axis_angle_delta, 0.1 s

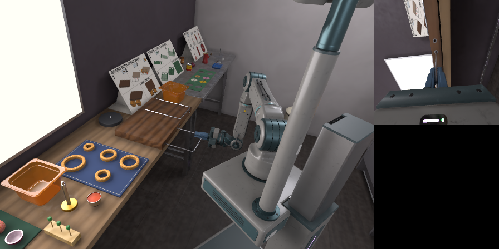R 534 -51 27, 76 65 0, -1 2 -100, 6. Base. Camera -318 692 833, 66 -51 -55, -58 -81 7

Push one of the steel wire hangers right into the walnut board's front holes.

position: 0.7 0.4 0.1; rotation: 0.68 0.07 0.73 0.2; gripper: 0.0
base: 0.0 0.0 0.0
